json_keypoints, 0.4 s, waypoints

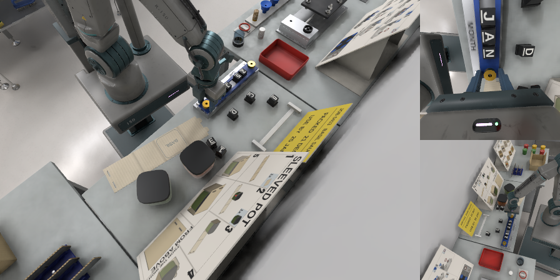R 357 152 47, 0 0 -100, 99 17 0, 37. Camera 676 -112 670, -31 27 -91, 65 76 1
{"arm": {"points": [356.8, 152.1, 167.2, 328.6, 146.9, 47.2, 385.1, 156.5, 47.1]}}

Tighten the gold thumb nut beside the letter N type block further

{"arm": {"points": [334.0, 139.4, 219.2, 326.6, 145.5, 96.2, 382.1, 154.6, 106.7]}}
